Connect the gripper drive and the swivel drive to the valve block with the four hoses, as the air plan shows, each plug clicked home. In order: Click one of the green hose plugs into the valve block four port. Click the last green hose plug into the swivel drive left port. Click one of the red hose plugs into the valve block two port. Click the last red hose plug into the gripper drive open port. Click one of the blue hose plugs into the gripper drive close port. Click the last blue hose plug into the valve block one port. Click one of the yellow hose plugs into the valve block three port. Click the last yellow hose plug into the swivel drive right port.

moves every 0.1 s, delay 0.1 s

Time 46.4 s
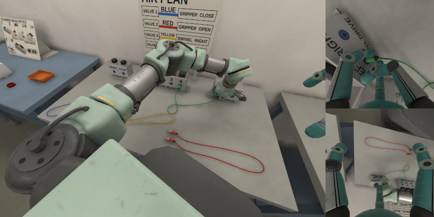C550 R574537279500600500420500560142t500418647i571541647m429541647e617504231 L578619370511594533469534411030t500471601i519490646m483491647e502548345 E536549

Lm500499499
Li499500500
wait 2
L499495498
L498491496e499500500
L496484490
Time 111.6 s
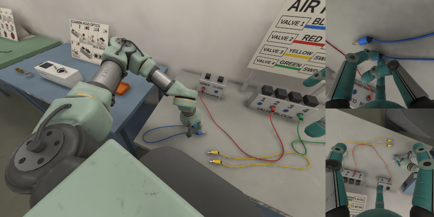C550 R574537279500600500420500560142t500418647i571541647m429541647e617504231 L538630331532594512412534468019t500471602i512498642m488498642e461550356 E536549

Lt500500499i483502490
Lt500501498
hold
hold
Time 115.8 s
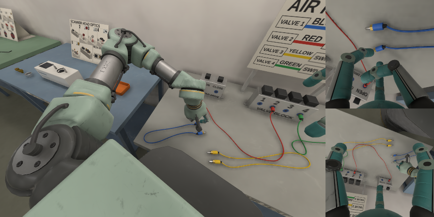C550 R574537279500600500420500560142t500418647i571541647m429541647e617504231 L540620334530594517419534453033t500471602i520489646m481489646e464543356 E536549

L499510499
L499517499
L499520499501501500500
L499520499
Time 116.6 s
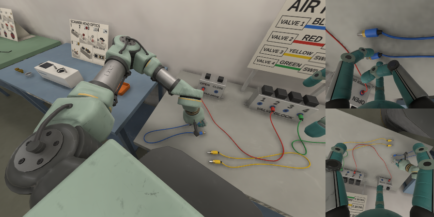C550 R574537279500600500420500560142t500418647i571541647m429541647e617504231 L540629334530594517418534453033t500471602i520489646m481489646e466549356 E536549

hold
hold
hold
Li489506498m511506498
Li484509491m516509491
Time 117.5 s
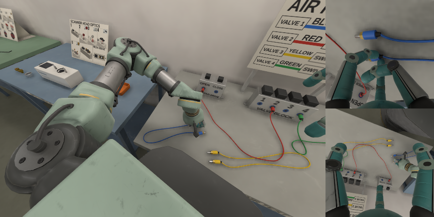C550 R574537279500600500420500560142t500418647i571541647m429541647e617504231 L540630334530594517418534453019t500471603i512498642m488498642e466550356 E536549

Lt500500498m517502490
Lt500501498
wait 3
L499496499
L500491499
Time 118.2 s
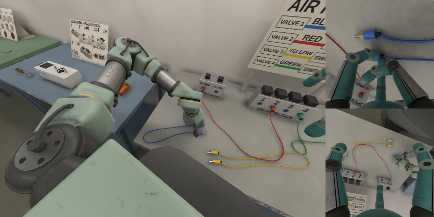C550 R574537279500600500420500560142t500418647i571541647m429541647e617504231 L540630334530594517418534453018t500472600i512498642m488499642e466550356 E536549

L501483500500499500500
L503475502500498500500
L509467507500494500500
L516462514500490500500
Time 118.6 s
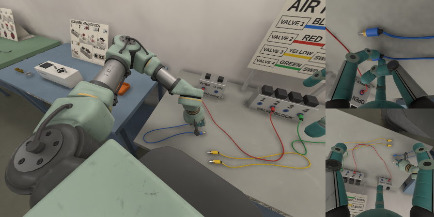C550 R574537279500600500420500560142t500418647i571541647m429541647e617504231 L540626334529594517419534452018t500473601i512498642m488499642e466547356 E536549

L526464523500484500500
L535470532500478501500
L544479540500473501500
L549488545500470500500
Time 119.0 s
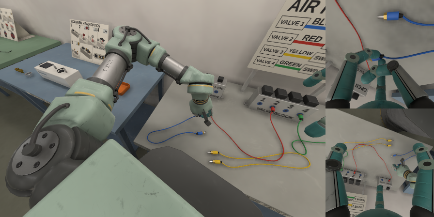C550 R574537279500600500420500560142t500418647i571541647m429541647e617504231 L547616340526594521426534441018t500472600i512498642m488499642e470540355 E536549

L549497547500471500500
L545504546500474500500
L538509544501480500500
L531511541501486500500
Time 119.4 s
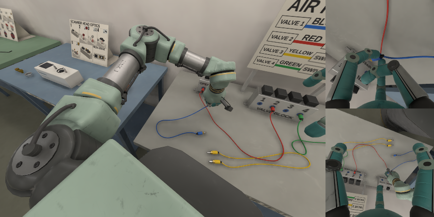C550 R574537279500600500420500560142t500418647i571541647m429541647e617504231 L562614355518595527448533421018t500472600i512498642m488499642e485540352 E536549

L522511536501492499500
L515510529
L509505521
L506502513
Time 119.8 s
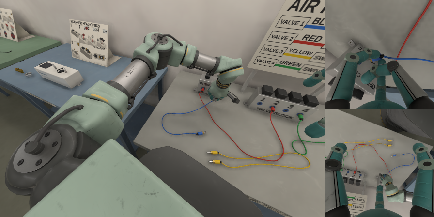C550 R574537279500600500420500560142t500418647i571541647m429541647e617504231 L571618368514594530459533415018t500472600i512498642m488499642e495545348 E536549

L503500507
L501499503
hold
hold
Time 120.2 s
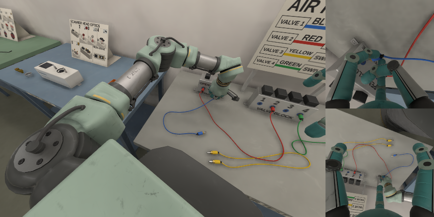C550 R573537279500600500420500560142t500418647i571541647m429541647e617504231 L573619371514594530459533415018t500472600i512498642m488499642e496546348 E536549

hold
hold
L500498501
L501498504
L503498507
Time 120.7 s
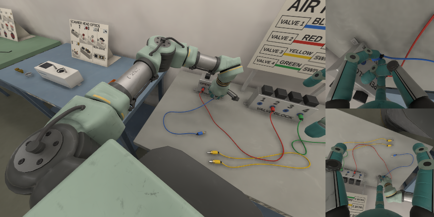C550 R574537279500600500420500560142t500418647i571541647m429541647e617504231 L573619372514594530459533415018t500473601i512498642m488499642e496546348 E536549

L504498508
L504498509
L504499509
L503499509
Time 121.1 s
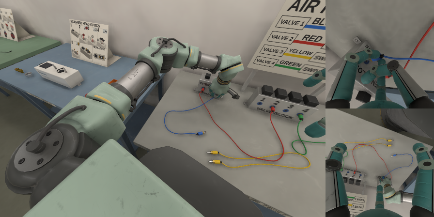C550 R574537279500600500420500560142t500418647i571541647m429541647e617504231 L574618375514594530459533415018t500472600i512498642m488499642e497547347 E536549

L503499508
L503498508
L502498507501501500500
hold
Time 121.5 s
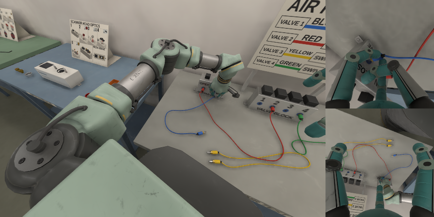C550 R574537279500600500420500560142t500418647i571541647m429541647e617504231 L576618377514594530458533415018t500473601i512500641m488502641e499547347 E536549

hold
hold
L499498502
hold
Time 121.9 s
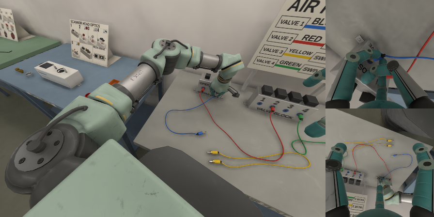C550 R574537279500600500420500560142t500418647i571541647m429541647e617504231 L576619377514594530458533416018t500472600i512500641m488502641e499548346 E536549

hold
Li507495499m493495499
Lt500499501
Lt500499502i507494499m493494499
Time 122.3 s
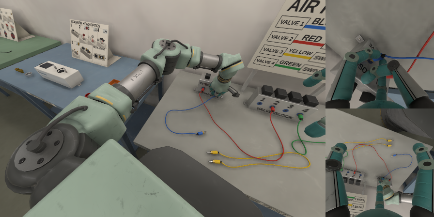C550 R574537279500600500420500560142t500418647i571541647m429541647e617504231 L576618378514594530458533416023t500472601i515498640m485499640e499548346 E536549

Li508494502m491493503
Li502495505m498495505
L499498499t500501498i496498503m504497503
Li494499503m505499503
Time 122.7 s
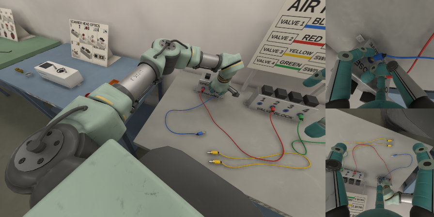C550 R573537279500600500420500560142t500418647i571541647m429541647e617504231 L576618378514594530458534416031t500472602i520491644m480492644e499547346 E536549

Li497499503m503499503
hold
Lm500499501
Lt500499501
hold
Lt500499502
hold
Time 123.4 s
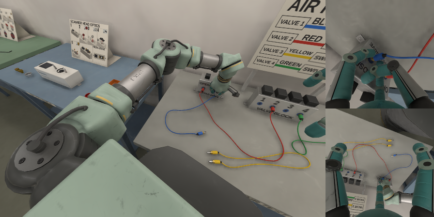C550 R574537279500600500420500560142t500418647i571541647m429541647e617504231 L576618378514594530458533416029t500471602i517490647m483491646e499548346 E536549

L498499498
L497499496
L496499492500499500500
L494500489
L494500487500498499500
L494500488e496505503
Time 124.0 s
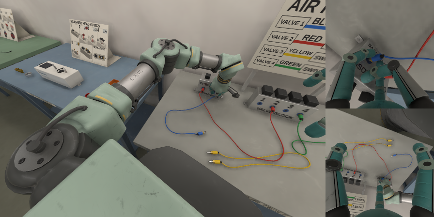C550 R574537279500600500420500560142t500418647i571541647m429541647e617504231 L575619376514594530458534415029t500471603i517490647m483491646e498547347 E536549

L496500491
L497499494
hold
hold
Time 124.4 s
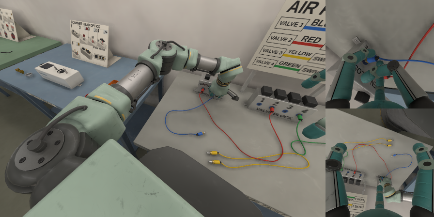C550 R574539279500600500420500560142t500418647i571541647m429541647e617505231 L574620373515594531460534415029t500471603i517490647m483491646e497549348 E536549

hold
hold
Li492505500m508504500
Li489506498m511506498
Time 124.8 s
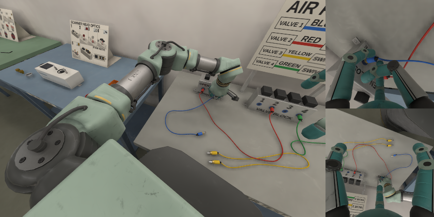C550 R574539279500600500420500560142t500418647i571541647m429541647e617505231 L574620373515594530460534415027t500471603i516491647m484491647e496549348 E536549

Li488507497m512506497
Li491505496m509505496
L499499499i485507492m514507493
Lm514507493
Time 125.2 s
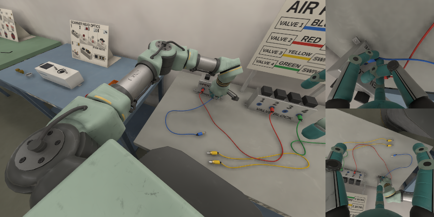C550 R574539279500600500420500560142t500418647i571541647m429541647e617505231 L574620373515594531460534415017t500471603i509496646m490496646e496549347 E536549

Lt500501498m514506493
Lm513504493
Li486504493
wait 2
L499498498
L499498500
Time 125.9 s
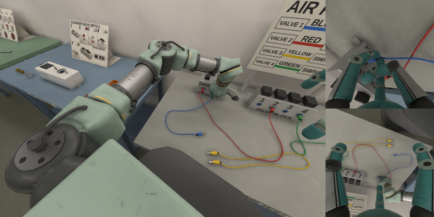C550 R573539279500600500420500560142t500418647i571541647m429541647e617505231 L574620373515594531460534415015t500472601i509497646m491497646e496549347 E536549

L500498502
L501498504
L502498507
L503498509
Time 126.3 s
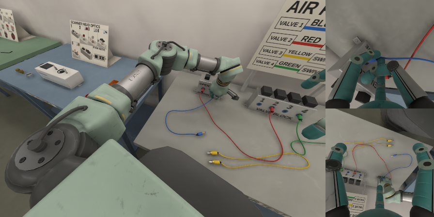C550 R573538279500600500420500560142t500418647i571541647m429541647e617505231 L574620374515594530460534415015t500472601i509500646m490500645e497549347 E536549

L503498511
L504498512501500500500
L504498513m513497495
L504498513i487495496m512495496
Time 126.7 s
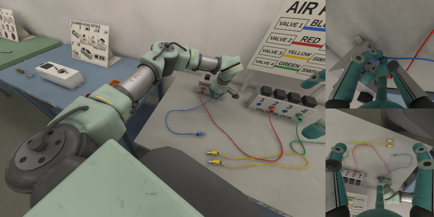C550 R574538279500600500420500560142t500418647i571541647m429541647e618505232 L576620377514594530459533415017t500472601i509506644m490506643e499550347 E536549

L503498513t500500501i488493497m512493497
L503498513i489491498m512491498
Lt500499501
Li487494496m514493496
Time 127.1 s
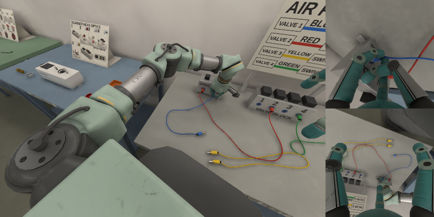C549 R574539280500600500420500560142t500418647i571541647m429541647e618505232 L577620379514595530459533415019t500472602i508508643m490508643e501550346 E536549

hold
hold
hold
hold
L499498504
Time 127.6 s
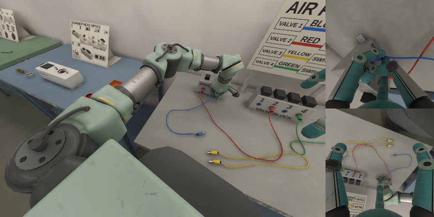C549 R574539280500600500420500560142t500418647i571541647m429541647e618506232 L577620379514594530459533415021t500471602i508510642m490510642e501550346 E536549

L497498500
L495499495
L493499489
L492499487
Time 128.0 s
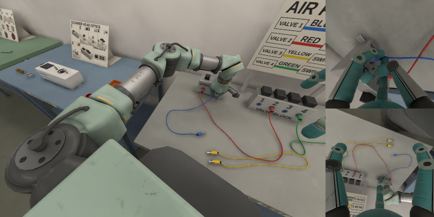C550 R574539279500600500420500560142t500418647i571541647m429541647e617505232 L576620377514594531459534415017t500471602i508505644m490505644e499550347 E536549

L492499487m514496495
L494499490i486502492m514501493
Lt500501499i485506491m514505492
Lt500501498m514507491
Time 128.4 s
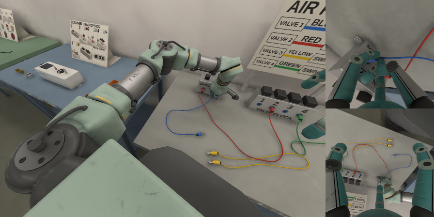C550 R573539279500600500420500560142t500418647i571541647m429541647e617505231 L574620374515594531460535415015t500471602i509498646m491497646e497549347 E536549

hold
hold
hold
Lt500500501
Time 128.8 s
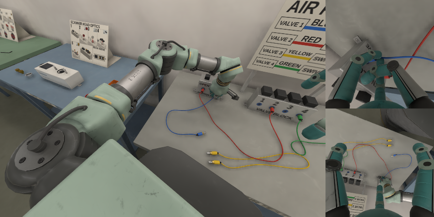C550 R573538279500600500420500560142t500418647i571541647m429541647e617505231 L574620374515594531460534415013t500472600i507501645m491497646e497549347 E536549

Lt500500502i496501498m506504496
Li508495500m492495499
hold
Li508495500m491497499
Lt500500498i508493502m496498501
